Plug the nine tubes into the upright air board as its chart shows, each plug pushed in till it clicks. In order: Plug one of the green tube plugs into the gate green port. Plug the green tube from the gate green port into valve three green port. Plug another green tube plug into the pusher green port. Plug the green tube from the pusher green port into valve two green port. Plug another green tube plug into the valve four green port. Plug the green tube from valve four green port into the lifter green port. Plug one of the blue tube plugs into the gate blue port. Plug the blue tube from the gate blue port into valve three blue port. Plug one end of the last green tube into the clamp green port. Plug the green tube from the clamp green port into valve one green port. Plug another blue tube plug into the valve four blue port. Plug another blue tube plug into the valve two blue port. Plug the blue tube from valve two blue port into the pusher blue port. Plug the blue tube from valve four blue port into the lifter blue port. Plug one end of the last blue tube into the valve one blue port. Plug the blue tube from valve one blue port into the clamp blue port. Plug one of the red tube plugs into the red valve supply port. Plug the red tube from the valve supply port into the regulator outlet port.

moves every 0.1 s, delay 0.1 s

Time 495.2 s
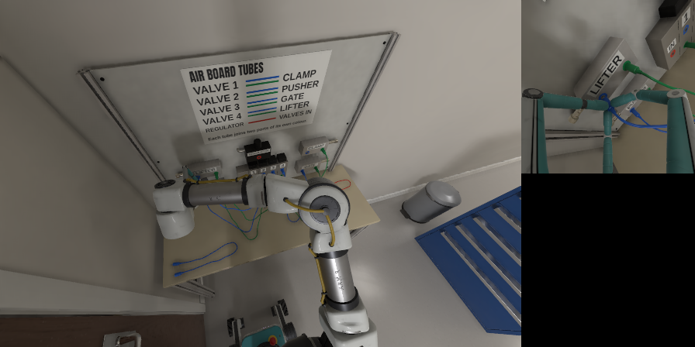C553 R441656358488556582528581449008t500494663i511505666m489506666e536592298 E484553

R499498502508499502500
R499498502513498503500
R499498502516497504500
R499499502517497504500
R498499503517497504500i490496496
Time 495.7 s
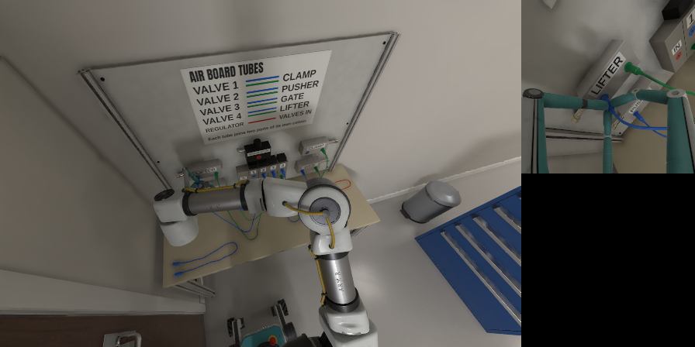C553 R441655359485546588526587459008t500494664i511505666m489505666e535590297 E484553

R498499503514498503500
Ri490497496
hold
hold
R499498502501500500500
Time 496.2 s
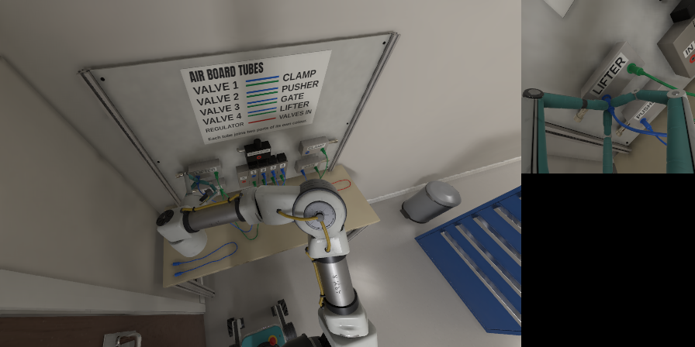C553 R441654360481531593524594474008t500494664i511505666m489505666e533589295 E484553

hold
hold
Ri492497497m507498497
R500498501i497499499m503499499
R500499499500499500500t500499500i500500501m500500501
R501500498t500498500i501500500m499501500
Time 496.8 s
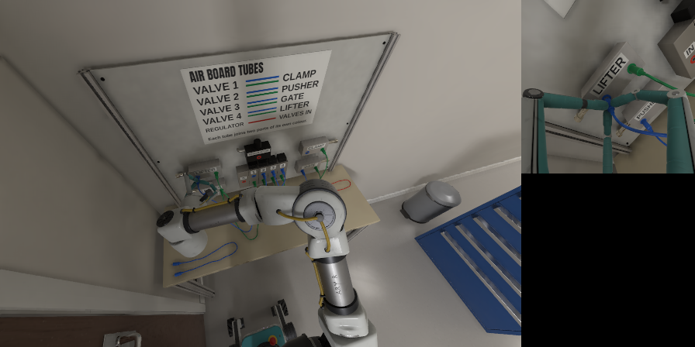C553 R441654360481530593524594475008t500494664i511506666m489505666e533589295 E484553

R502501495500498500500t500497500i502501500m498501500
R503501492t500497500i502502500m498502500e503498499
R503501490500498500500t500497500i503502500m497502500e503497498
R503501489t500496501i502501500
Rt500495502m499501500
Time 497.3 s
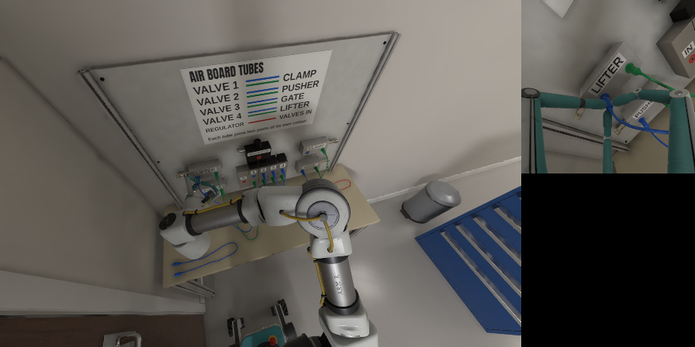C553 R442655358479530593524594476015t500490664i513507667m486507666e535588294 E484553

R500501495t500495503i500501501m500501501
hold
Rt500498502
hold
hold
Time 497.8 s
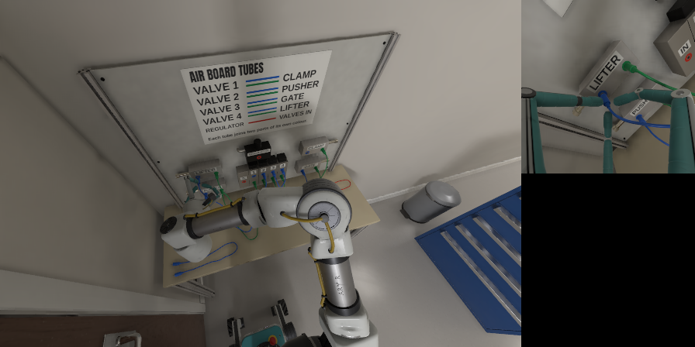C553 R442655356478530593525594476021t500483667i515509667m485508667e535588294 E484553

Rt500505500i496497500m504498500
R499498499499499500500
Rt500505500i496497500m504498500
Rt500505500i496498500m504498500
R499499499t500505500i496498500m504498500
R499499500t500505500i496498500m504498500
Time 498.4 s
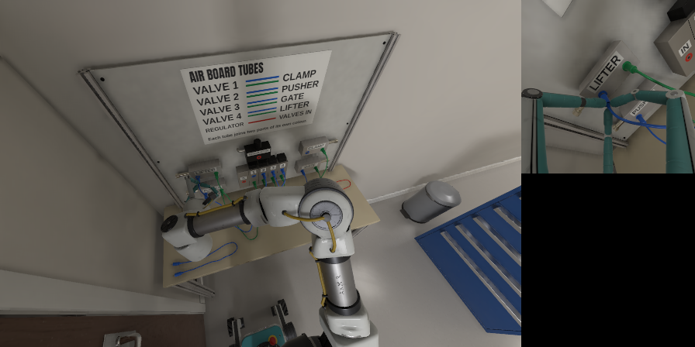C553 R442655356477531592525594475008t500491667i509505667m490506667e536588294 E484553

R499498501t500505500i496498500m504497500
R498496504t500501499i499499499m501499499
R498496506t500506496i492495495m507495495
R498497508t500511493i486491491m514492491
R498498508t500514491i482489488m518490488
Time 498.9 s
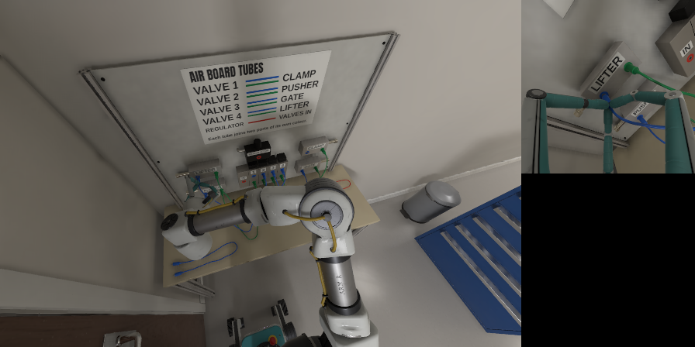C553 R442655357477531592525594475004t500495666i508505667m492505667e536588295 E484553

R497498509
R497499510i482488489m518489489
R497499511
R497499511
hold
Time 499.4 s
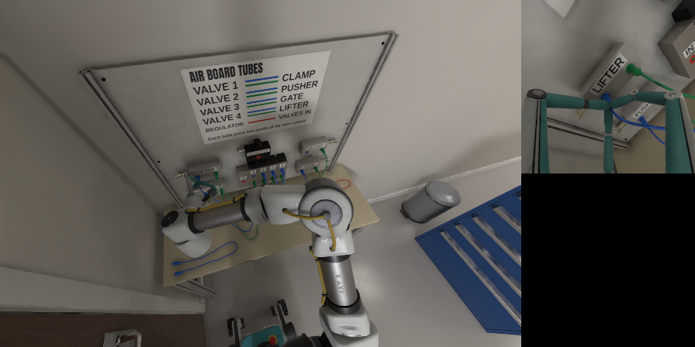C553 R441654359477531592525594475004t500496665i508506666m492506667e536589296 E484553

hold
R498500507
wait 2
R498500505t500510494i484490491m516490491
R499499503t500501498i493495496m507495496
R500499501t500490502i504501500m496501500
R500499499t500487502i508504501m493504501
R501498496t500487503i509506502m491506502
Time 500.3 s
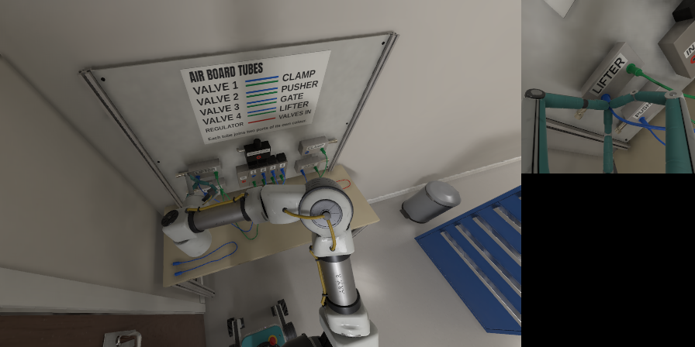C553 R441654359477531592525594475004t500493665i508504665m492504666e536589296 E484553

R502498491t500494501m494504502
R504498485t500499501i502501501m498501501
R505498481i500499500e500494493
R506495475497501500500i499499500m501499500
R507491471493501501500
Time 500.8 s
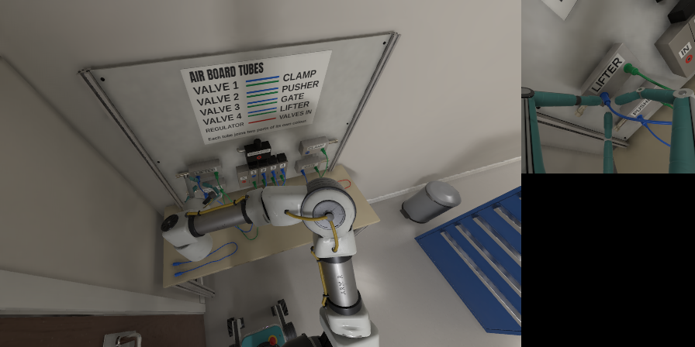C553 R443654355477531592525594475025t500482668i517510667m484510668e537587294 E484553

R509485466487501502500
R510481464483501503500
R510479462480501504500
R509481462480500504500e531497502
R505489466482495503500e529502506
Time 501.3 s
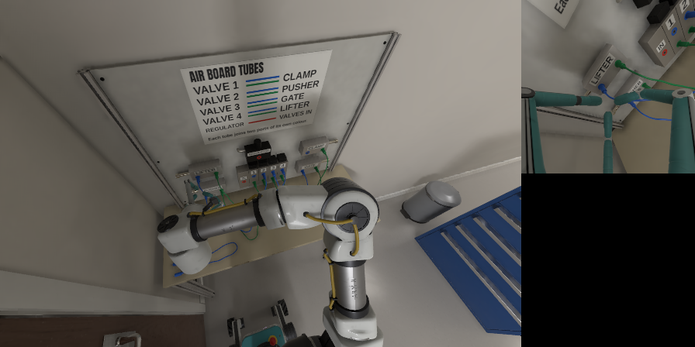C553 R447649342477546586521589459024t500482668i516509667m484509668e545584292 E484553

R501498470485491502500e528506510
R495510475489485500500e525513516
R491518479492481499500e524518520
R489523482494478498500e521521521
R488525483495477497500
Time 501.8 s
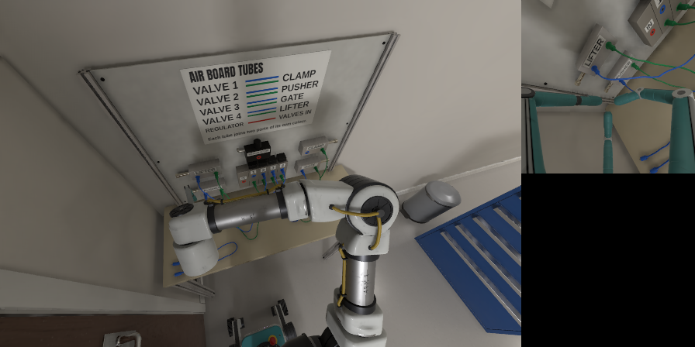C553 R446651329466561571527579445024t500482668i516509667m484509668e555586296 E484553

R488526483496477497500
R487526483496477497500
R488526483496477497500
R488526483496477497500
R488526483497477497500
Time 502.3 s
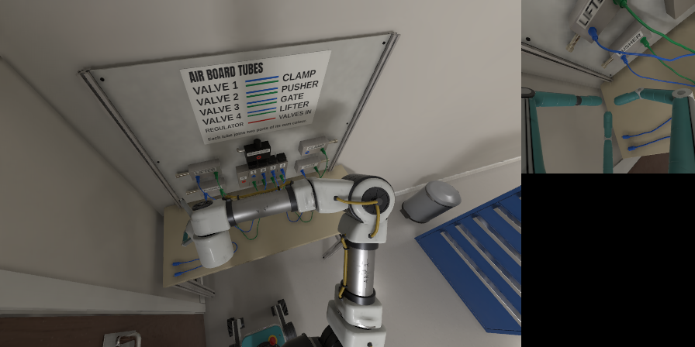C553 R440662322448567553547574452024t500482668i516509667m484509668e561596305 E484553

R488526483497477497500
R488526483497477496500e507532520
R488526483497477496500e503531518
R487526483498476496500
R487526483498476496500
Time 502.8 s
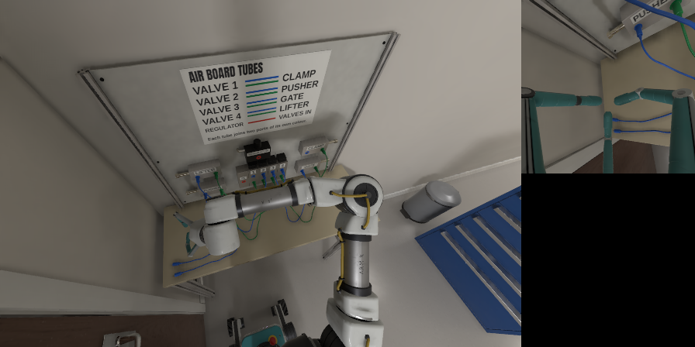C553 R435674313439572532564569467024t500482668i516509667m484509668e564607312 E484553

R488526483498477496500
R488526483499477495500
R488526483499477495500
R487526482499477495500
R488527483500477495500
